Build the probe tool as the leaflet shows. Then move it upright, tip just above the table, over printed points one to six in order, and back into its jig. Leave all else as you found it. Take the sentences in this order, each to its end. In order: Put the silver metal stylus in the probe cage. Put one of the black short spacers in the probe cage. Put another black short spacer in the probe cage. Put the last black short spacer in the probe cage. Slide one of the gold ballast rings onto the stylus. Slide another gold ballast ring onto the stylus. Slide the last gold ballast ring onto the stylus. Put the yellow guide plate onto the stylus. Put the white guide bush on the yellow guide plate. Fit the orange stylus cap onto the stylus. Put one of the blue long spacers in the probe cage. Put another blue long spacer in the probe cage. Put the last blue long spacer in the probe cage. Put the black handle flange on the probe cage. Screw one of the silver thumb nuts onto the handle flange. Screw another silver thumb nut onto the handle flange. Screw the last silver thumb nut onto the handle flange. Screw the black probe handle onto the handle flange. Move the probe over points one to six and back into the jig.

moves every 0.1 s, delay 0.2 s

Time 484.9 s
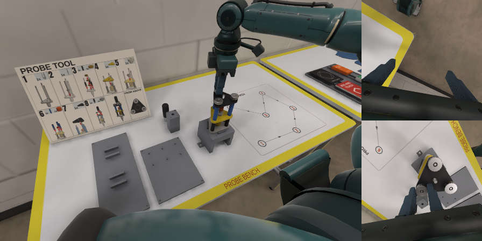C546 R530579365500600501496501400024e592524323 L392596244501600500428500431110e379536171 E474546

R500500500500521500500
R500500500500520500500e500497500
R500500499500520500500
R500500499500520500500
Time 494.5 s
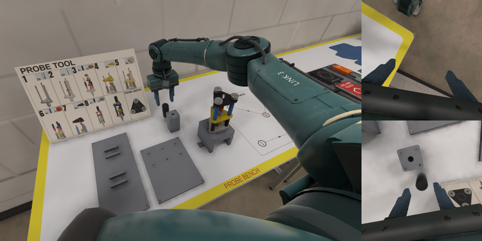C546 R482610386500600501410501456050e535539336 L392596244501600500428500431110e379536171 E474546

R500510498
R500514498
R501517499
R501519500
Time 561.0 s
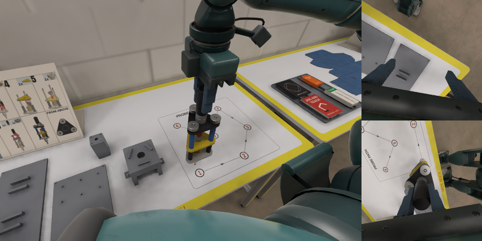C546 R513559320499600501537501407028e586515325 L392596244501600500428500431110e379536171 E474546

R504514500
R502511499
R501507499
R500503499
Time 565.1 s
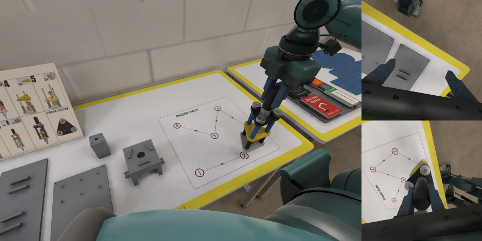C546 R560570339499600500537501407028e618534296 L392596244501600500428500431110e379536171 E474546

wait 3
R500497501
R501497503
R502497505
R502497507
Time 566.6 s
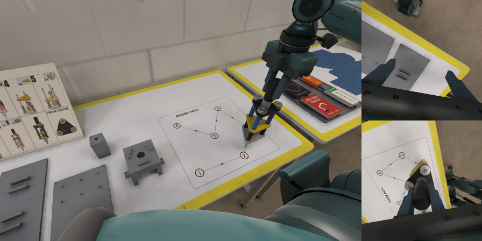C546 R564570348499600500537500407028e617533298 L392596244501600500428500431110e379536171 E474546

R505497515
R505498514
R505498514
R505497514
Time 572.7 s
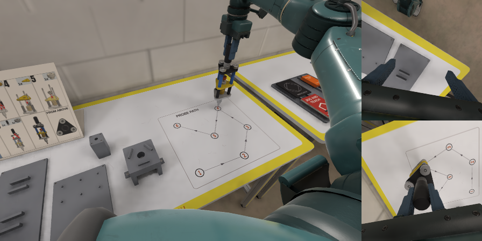C546 R545569406499600500537501407028e566523334 L392596244501600500428500431110e379536171 E474546

R498496492
R497497487
R497497484
R496496483
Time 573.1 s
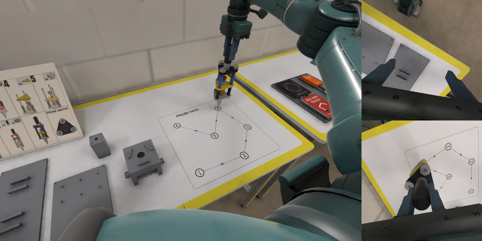C546 R544569404499600500537501407028e569523333 L392596244501600500428500431110e379536171 E474546

R495496482
R496497482
R497497482
R497496483
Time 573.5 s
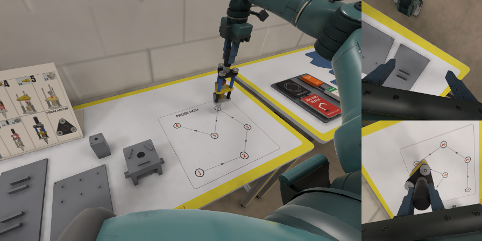C546 R543569397499600501537501407028e577523331 L392596244501600500428500431110e379536171 E474546

R496496484e511497494
R496497484
R496497483
R496497483
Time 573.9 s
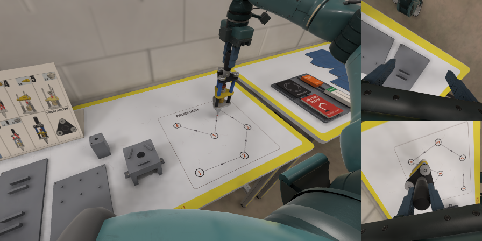C546 R541569391499600500537501407028e583523328 L392596244501600500428500431110e379536171 E474546

R496497483
R496497483
R496497483
R496497483
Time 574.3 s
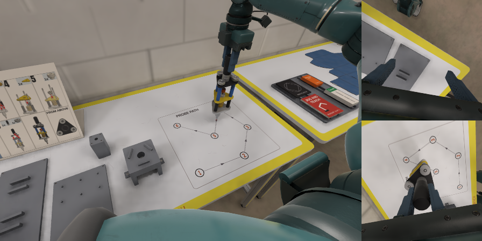C546 R540570383499600501537501407028e588524326 L392596244501600500428500431110e379536171 E474546

R496497483
R496497484
R496497484
R495497483
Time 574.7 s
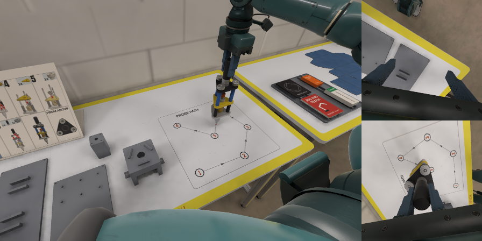C546 R538570376499600501537501407028e591524324 L392596244501600500428500431110e379536171 E474546

R495497482
R496497483
R497496485e505497496
R498496488
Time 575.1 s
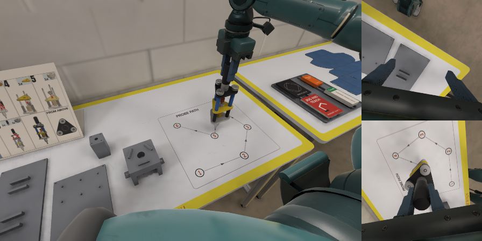C546 R536570369499600501537501407028e594525322 L392596244501600500428500431110e379536171 E474546

R498497491
R498497493
hold
R499497498
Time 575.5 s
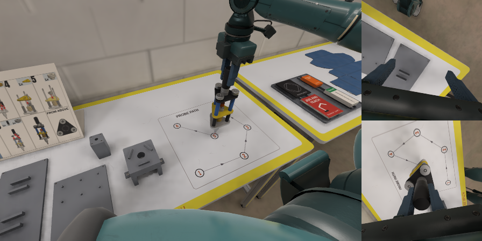C546 R536570364499600500537501407028e596525321 L392596244501600500428500431110e379536171 E474546

R500497499
R500497499
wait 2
R499497500
R497497501
R494497502
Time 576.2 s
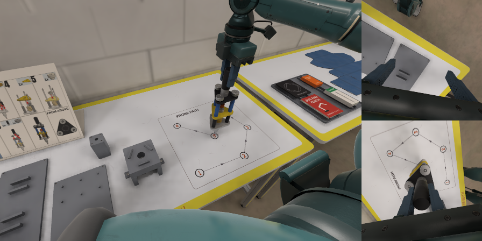C546 R535570362499600500537501407028e596525320 L392596244501600500428500431110e379536171 E474546

R492497502
R489497503
R487497504
R486497505
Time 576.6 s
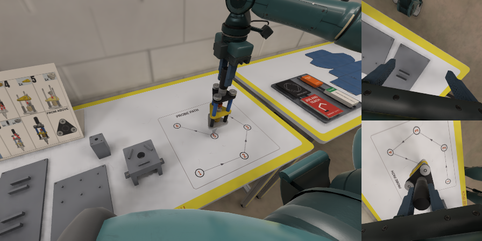C546 R533570363499600500537501407028e595525322 L392596244501600500428500431110e379536171 E474546

R486497505
R486496505
R485495504
R485496504
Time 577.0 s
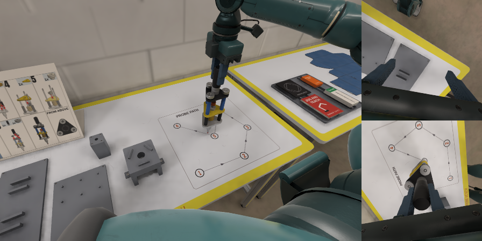C546 R527570366499600500537501407028e590524325 L392596244501600500428500431110e379536171 E474546

R484497504
R484497505e486495506
R484497505
R485497505
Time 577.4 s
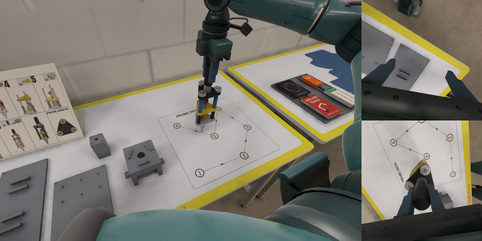C546 R521570368499600500537501407028e584523328 L392596244501600500428500431110e379536171 E474546

R485497504
R485497504
R485497505
R485497505
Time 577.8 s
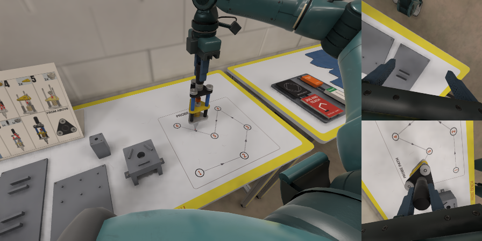C546 R514569370499600500537501407028e577522331 L392596244501600500428500431110e379536171 E474546

R485497505
R485496504
R485496504
R485497504
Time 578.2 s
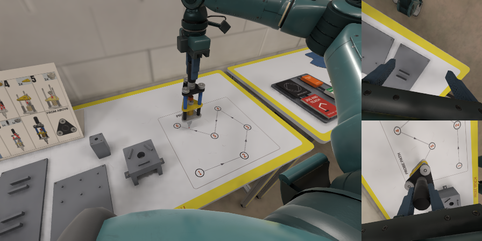C546 R508570372499600500537500407028e571521333 L392596244501600500428500431110e379536171 E474546

R485497505
R486497505e484496502
R486497504
R488496504
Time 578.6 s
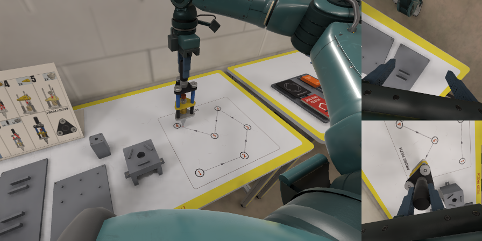C546 R501569374499600500537501407028e564521334 L392596244501600500428500431110e379536171 E474546

R491496503
R495497502
R497497501
R498497500
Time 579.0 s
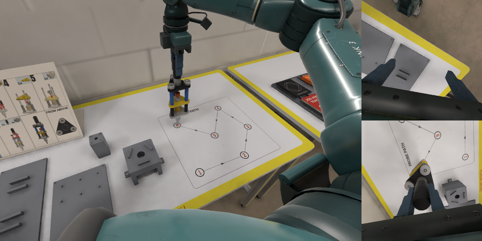C546 R496569376499600500537501407028e558520335 L392595244501600500428500431110e379536171 E474546

hold
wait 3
R500495500
R500492500
R500488499
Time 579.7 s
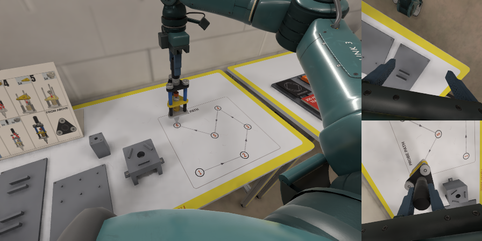C546 R495569376499600500537501407028e557520335 L392595244501600500428500431110e379536171 E474546

R500485498
R500482497
R499479496
R496478493
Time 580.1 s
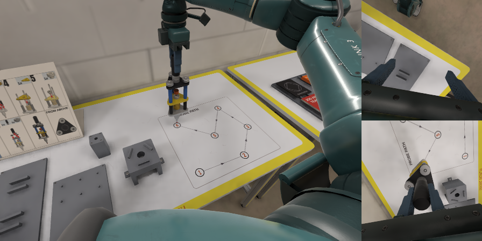C546 R495565376499600500537501407028e557518335 L392595244501600500428500431110e379536171 E474546

R494478489
R493481485e499489498
R492482484
R491483483
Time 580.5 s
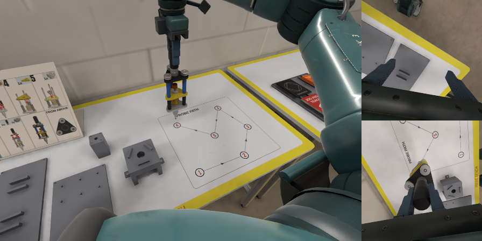C546 R494559374499600500537501407028e556515334 L392595244501600500428500431110e379536171 E474546

R491485482
R491485482
R491485483
R491485483500499500500
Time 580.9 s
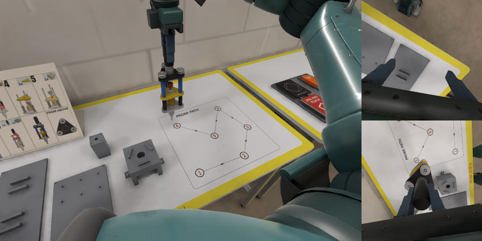C546 R490552366499600500537501407028e556512334 L392596244501600500428500431110e379536171 E474546

R491485483e496490497
R491485482
R491486482
R490488482
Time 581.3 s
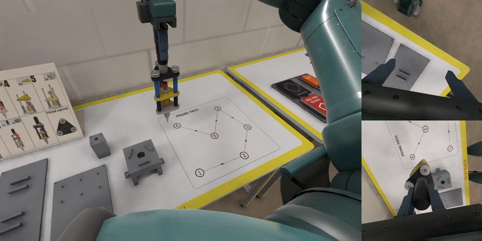C546 R486547359499600500538501407028e554509333 L392596244501600500428500431110e379536171 E474546

R490489481
R490491480
R490492480
R490494480
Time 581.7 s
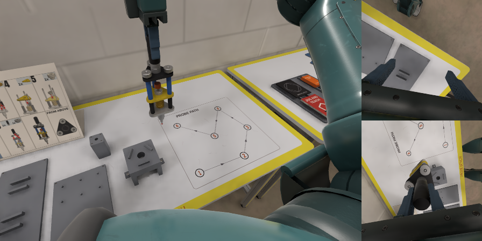C546 R482543352499600500538501407028e552507332 L392596244501600500428500431110e379536171 E474546

R490496479e495494497
R489496479
R489496479
R489497479
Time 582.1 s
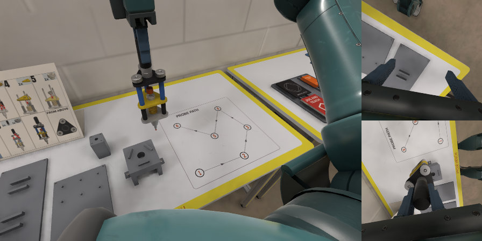C546 R478542343499600500538501407028e549505331 L392596244501600500428500431110e379536171 E474546

R490499479
R490498480
R489498479e491494497
R489500480
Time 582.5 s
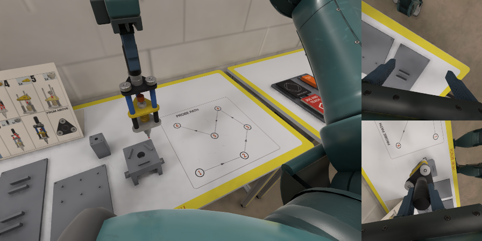C546 R473542334499600500538501407028e546504330 L392596244501600500428500431110e379536171 E474546

R491502483500499500500
R494504489
R497506495
R499506498
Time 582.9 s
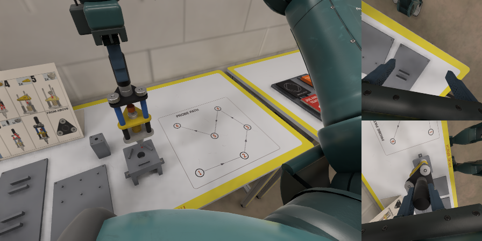C546 R469543326499600500538501408028e542502330 L392596244501600500428500431110e379536171 E474546

R499503499
R500500499
hold
hold
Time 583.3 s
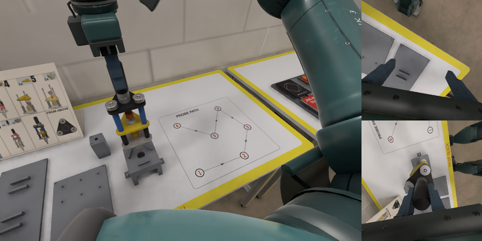C546 R468546324499600500539501408028e541504330 L392596244501600500428500431110e379536171 E474546

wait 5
R500499500
R500501500
R500502499
R500503499
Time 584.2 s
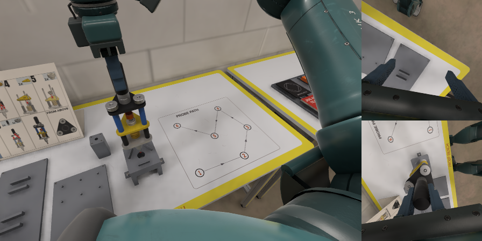C546 R468547324499600500539501408028e541504330 L392596244501600500428500431110e379536171 E474546

R500503499
R500503499
R499503500
R499503500
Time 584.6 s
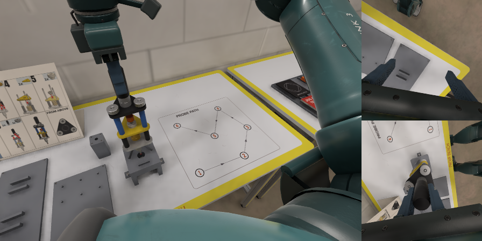C546 R468549324499600500539501408028e541505331 L392596244501600500428500431110e379536171 E474546

R500503500
R501503499e501499500
R501503499
R500503500
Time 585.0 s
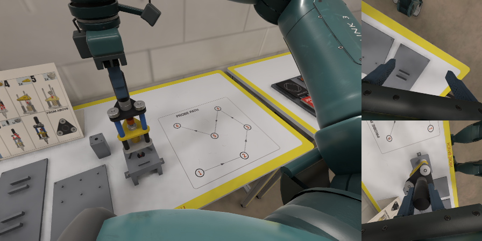C546 R468552324499600500539501408028e541506331 L392596244501600500428500431110e379536171 E474546

R500503500
R500502500
R500502500
R500503499
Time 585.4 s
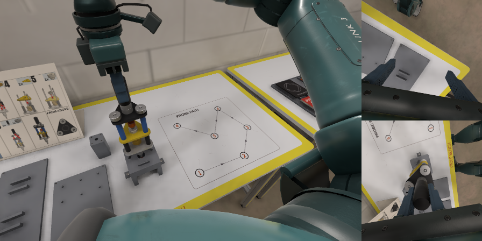C546 R468554324499600500539501408028e542507332 L392596244501600500428500431110e379536171 E474546

R500504499
R500503500
R500502500
R500503499
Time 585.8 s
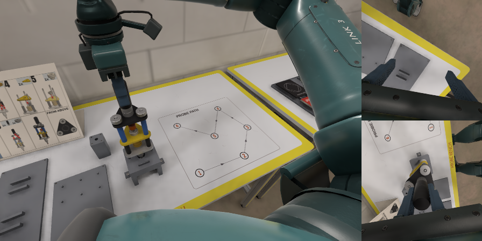C546 R468557324499600500539501408028e541509332 L392596244501600500428500431110e379536171 E474546

R501503499
R501503500
R500503500
R500503499
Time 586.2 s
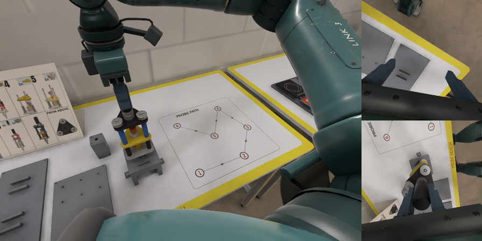C546 R468559324499600500539501408028e542510333 L392596244501600500428500431110e379536171 E474546

R500503499
R500502499
R500503499
R500503499e501499500
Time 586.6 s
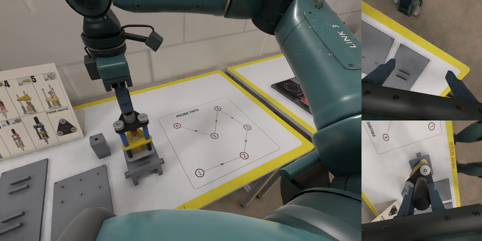C546 R468562324499600500539501408028e542511333 L392596244501600500428500431110e379536171 E474546

R501503499
R501502499
R500503499
R500503500
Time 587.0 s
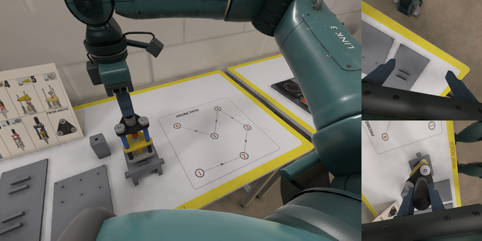C546 R468564324499600501539501408028e542512333 L392596244501600500428500431110e379536171 E474546

R500502499
R500501499
R500500499
R500499500
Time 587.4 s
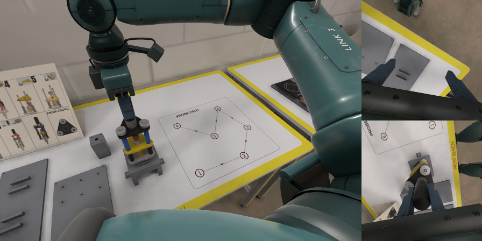C546 R468567324499600501539501408028e542513334 L392596244501600500428500431110e379536171 E474546

R500499500
R500499499
R500499499
R500499499
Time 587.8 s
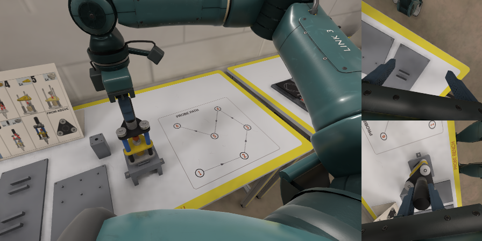C546 R468568324499600501539501408028e542513334 L392596244501600500428500431110e379536171 E474546

R500499500
R501499500
R501499500
R500499499
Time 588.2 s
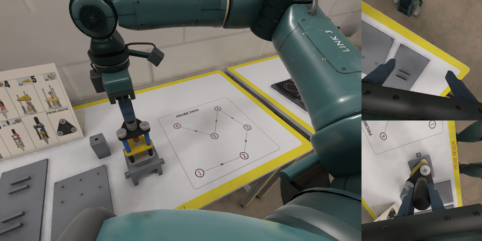C546 R468569324499600501539501408028e542514334 L392596244501600500428500431110e379536171 E474546

R500499499
R500499499
hold
R500500499
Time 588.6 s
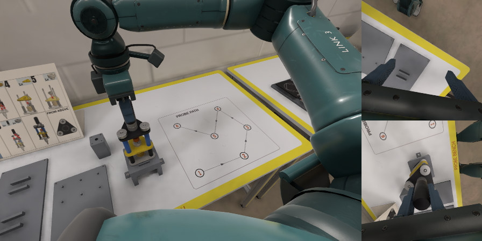C546 R468569324499600501539501408028e542514334 L392596244501600500428500431110e379536171 E474546

hold
hold
R500497500
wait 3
R500500499500500500532
hold
hold
